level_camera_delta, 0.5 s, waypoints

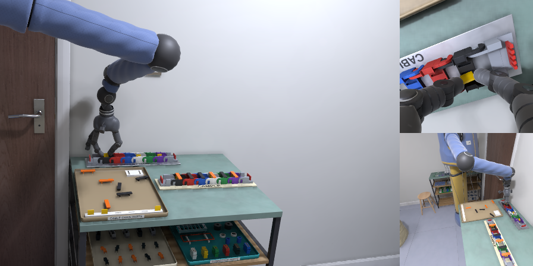R -343 663 1809, 0 98 19, -99 -2 10, 47, tips 0 -15 176, 15 19 181, -15 91 178. Base. Camera 717, 3 29 96, 100 -10 0

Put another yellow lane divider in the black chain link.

R500504500500500501485t500507498i500490497m500500500 B500500500
